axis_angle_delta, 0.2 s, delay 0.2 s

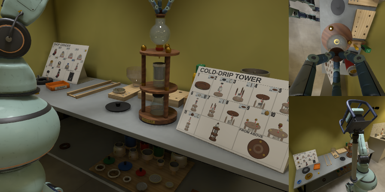R 490 -252 497, 0 0 -100, 91 -41 0, 13, tips 0 -14 146, 11 7 145, -14 7 145. Base. Camera -401 -742 473, 79 51 -34, 54 -84 0

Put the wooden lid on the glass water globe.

position: 0.1 0.1 -0.4; gripper: 0.0; thumb: -0.1 1.0 -0.5; index: -1.0 -0.6 -0.6; middle: 1.2 -0.9 -0.8
